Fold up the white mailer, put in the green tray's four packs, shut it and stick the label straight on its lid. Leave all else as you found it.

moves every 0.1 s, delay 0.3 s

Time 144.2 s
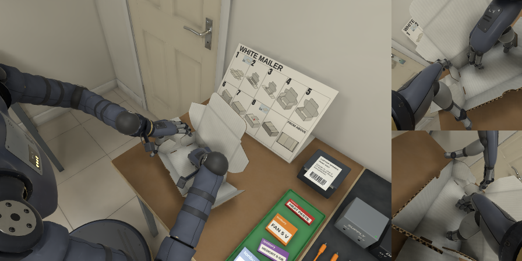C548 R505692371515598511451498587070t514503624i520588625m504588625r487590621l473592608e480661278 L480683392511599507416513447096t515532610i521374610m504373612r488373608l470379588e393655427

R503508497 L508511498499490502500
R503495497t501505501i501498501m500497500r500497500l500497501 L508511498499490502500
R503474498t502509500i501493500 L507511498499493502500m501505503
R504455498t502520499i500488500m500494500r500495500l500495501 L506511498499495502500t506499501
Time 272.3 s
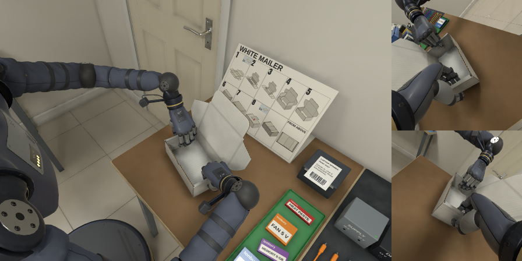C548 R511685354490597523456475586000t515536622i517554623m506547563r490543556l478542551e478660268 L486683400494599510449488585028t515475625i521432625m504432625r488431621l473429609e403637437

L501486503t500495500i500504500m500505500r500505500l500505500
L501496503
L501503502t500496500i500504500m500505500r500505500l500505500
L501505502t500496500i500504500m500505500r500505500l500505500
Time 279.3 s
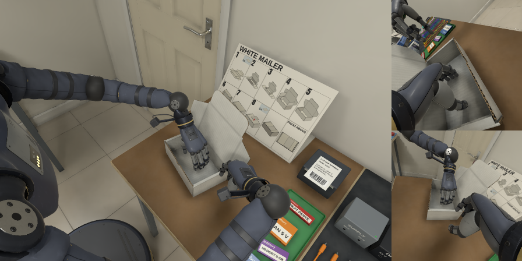C548 R522666343467593519498480598025t515519624i516575626m507543575r490540566l478539559e485653264 L497692383501600499448502586070t515497624i521413626m505412625r487410622l473409608e411643426

R521502500497514512500
R521503502497514512500
R521504504498515511500
R522505505498515511500
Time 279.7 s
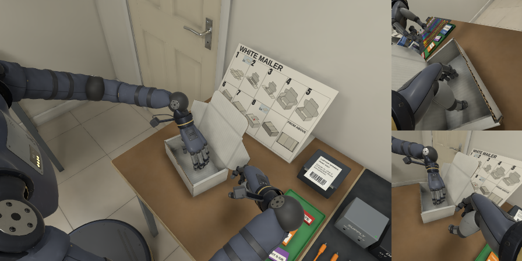C548 R530665341454585524525486596025t515519624i516575626m507543575r490540566l478539559e487652264 L497692383501600499448502586070t515497624i521413626m505412625r487410622l473409608e411643426

R522505505497514512500
R522505505497514512500 Lt500498501
R522505505497515511500
R522505506498515511500
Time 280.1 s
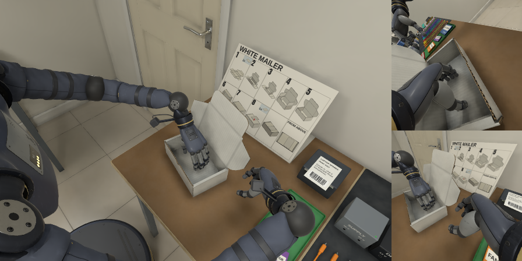C548 R539666342446578533547495588025t515519624i516575626m507543575r490540566l478539559e489650267 L497692383501600499448502586070t515497624i521413626m505412625r487410622l473409608e411643426

R520505507498515512500
R520505508497515512500
R518506509497514512500 L497515502
R517506511498514511500
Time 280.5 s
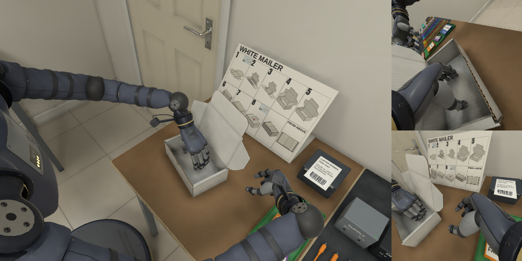C548 R547667345441569543564507576025t515519624i516575626m507543575r490540566l478539559e491648271 L497692383501600499448501586070t515497624i521413626m505412625r487410622l473409608e412643426

R515506513498515511500
R514505515497515512500
R512505515497514511500
R510505513498511509500
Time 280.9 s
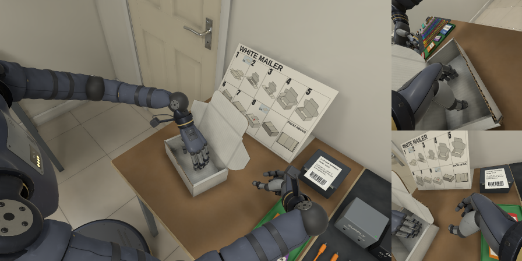C548 R554669349440560553576522561025t515519624i516575626m507543575r490540566l478539559e493647275 L497692383501600499448501586070t515497624i521413626m504412625r487410622l473409608e411643426

R508505509499508506500
R505503505499504503500
R502502503
hold
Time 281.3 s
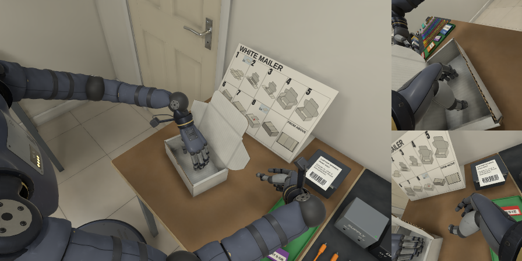C548 R557670354442554561581534547025t515519624i516575626m507543575r490540566l478539559e494646279 L497692383501600499448501585070t515497624i521413626m504412625r487410622l473409608e411643426

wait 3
Rt500497501i499505500m500500502
Rt500482501i500521497m499504514r499500507l500500502
Rt499464496i502537492m497532536r498513533l500502521
Rt500454485i505542486m497565536r495552548l496528543
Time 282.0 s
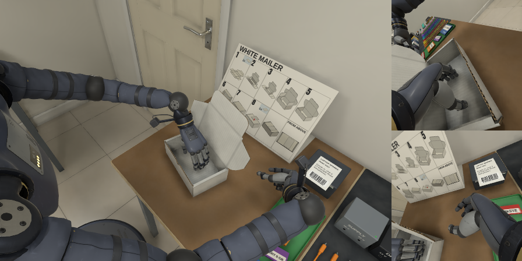C548 R557670355442554562582535546025t515519624i516575626m507543575r490540566l478539559e494646280 L497692383501600499448501585070t515497624i521413626m504412625r487410622l473409608e411643426

Rt500463482i506534484m499577517r498585530l491570533
Rt500479485m500553499r500571507l490579505
Rt500492493m501524494l492557481
Rt500497497m500510496r501515492l499522483
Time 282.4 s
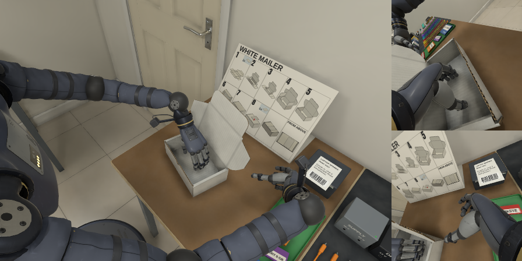C548 R557670355442554562582535546096t515477618i518617616m503589616r487569612l477551595e494646280 L497692383501600499448501585070t515497624i521413626m504412625r487410622l473409608e411643426

Rt500502501i500499501m500502500r500503499l502503497
Rt500509507i500490508m500491508r500492508l504490510
Rt500512509i500488509m500488509l503490510
Rt500510508i500488509m500488509r500488509l502489510
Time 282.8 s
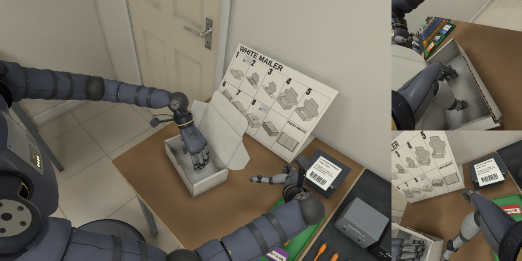C548 R557670355442554562582535546096t515464607i521629607m504627610r488626608l467622587e494646280 L497692383501600499448501585070t515497624i521413626m504412625r487410622l473409608e411643426

Rt500507505i500489508m500488508r500487508l501489508
Rt500505503i500490507m500488507r499487506l500490507
Rt500504502i500488506m500487504r500487503l500489506
Rt500505502i500486504m500487501r500488501l500491505
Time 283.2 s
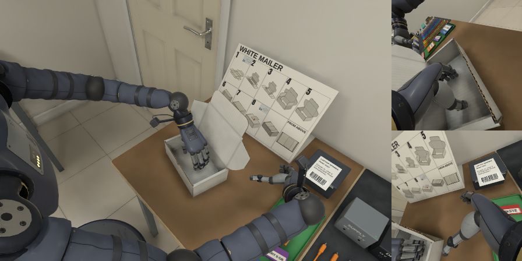C548 R557670355442554562582535546096t515476616i521617618m504616620r488616617l472611598e494646280 L497692383501600499448501585070t515497624i521413626m504412625r487410622l473409608e411643426

Rt500508504i500488502m500488500r500488500
Rt500508504i500491501m500488500r500488500l500498501
Rt500510504i500487500m500487500r500488500l501494503
Rt500510502i500488500m500488500r500488500l501489503
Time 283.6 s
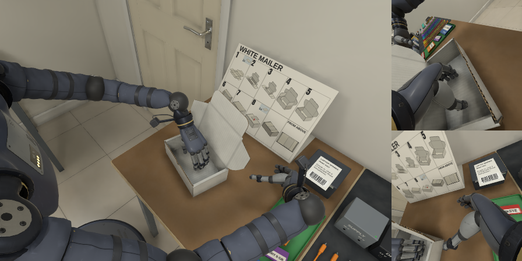C548 R557670355442554562582535546096t515483620i521600625m504599625r488599622l472598606e494646280 L497692383501600499448501585070t515497624i521413626m504412625r487410622l473409608e411643426

Rt500509501i500489500m500488500r500488500l500489502
Rt500511500i500488500m500489500r500490500l500488501
Rt500512500i500490500m500495500r500495500l500495500
Rt500512500i500495500m500496500r500497500l500496500
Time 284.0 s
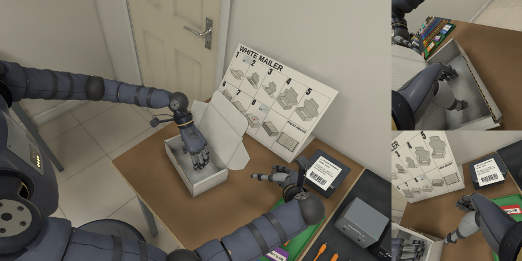C548 R557670355442554562582535546078t515493624i521587625m504585625r488585622l473590609e494646280 L497692383501600499448501585070t515497624i521413626m504412625r487410622l473409608e411643426

Rt500512500i500498500l500497500
Rt500512500i500499500
Rt501505500i500496500m500498500
Rt500501500i500499500m500500501l500501500
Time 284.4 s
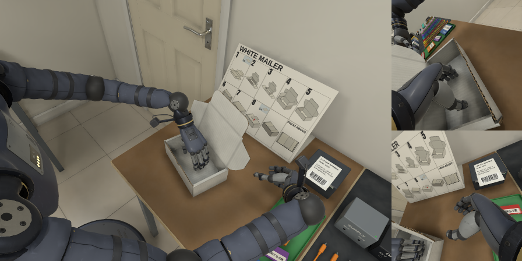C548 R557670355442554562582535546052t515509624i521575625m504575625r488575622l473579610e494646280 L497692383501600499448501585070t515497624i521413626m504412625r487410622l473409608e411643426

Rt500504500i500498500m500499500l500500499
R495501508t500503500i500501500m500501500
R486500518i500501500l500499500
R481499525499501501500
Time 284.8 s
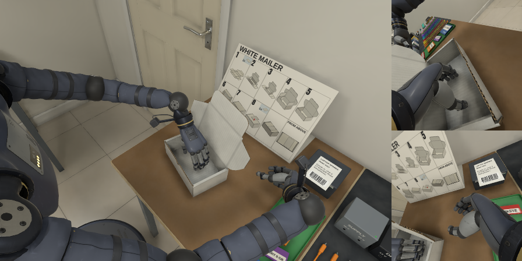C548 R557670355442554562582535546042t515516624i521573625m504574625r488575622l472577610e494646280 L497692383501600499448501585070t515497624i521413626m504412625r487410622l473409608e411643426

R480498525
R481497514
R481495500
R482493491
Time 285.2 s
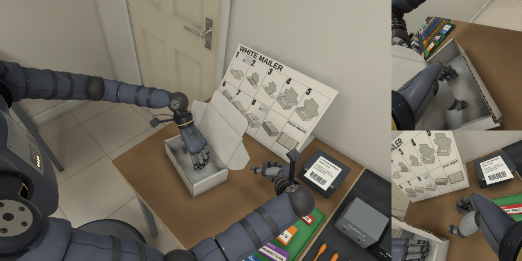C548 R551669362443554562582535545040t515519624i521574626m504574625r488575622l472577609e491650281 L497692383501600499448501585070t515497624i521413626m504412625r487410622l473409608e411643426

R482492490
R481492492
R480493496
R485496499
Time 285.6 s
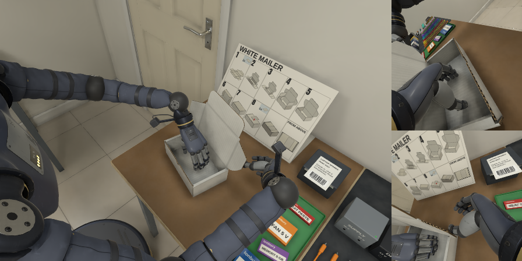C548 R542666362443554562582535545039t515520624i521574626m504575625r488575622l472577609e487654275 L497692383501600499448501586070t515497624i521413626m504412625r487410622l473409608e411643426

R494499500 Lt500497500
R500501501500499501500t500497500
Rt500495500
hold
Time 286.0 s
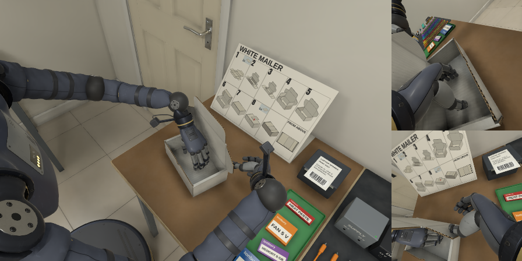C548 R535663360443554562582535545037t515522624i521574626m504575625r488575622l472577609e484656271 L497692383501600499448501585070t515497624i521413626m504412625r487410622l473409608e411643426

R500502501500500500500t500494501
R495504497502500496500
R487506491505500491500t501494501
R480506495506500489500t500493501
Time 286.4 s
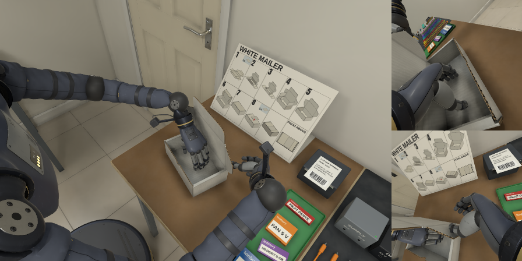C548 R535663360442553562582536545037t515522624i521574626m504575625r488575622l472577609e484656271 L497692383501600499448502586070t515497624i521413626m504412625r487410622l473409608e411643426

R478503505506500490500t498493501i500499500m500499500r500499500l500499500
R481499516504499493500t497493501
R486497523t498497500i500498500m500498500r500498500
R493497528500500500500t500502500m500499500r500495500l500495500
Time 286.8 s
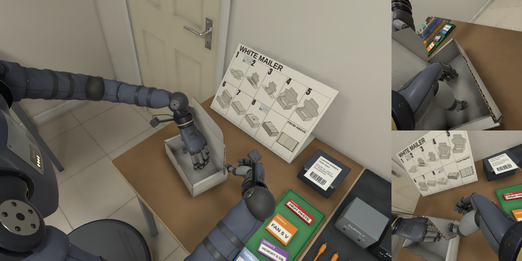C548 R529664358449556566585522547037t517522624i521574626m504575625r488575622l472577609e476662265 L497692383501600499448502586070t515497624i521413626m504412625r487410622l473409608e411643426

R498498529499500502500t502510498i500496499m500498499r500494500l500494500
R503501529498500504500t503516497i500494499m500497499
R506502528497500505500t502514497i500494499m500497499l500497500
R506503520498500504500t501503500i500499500m500499500
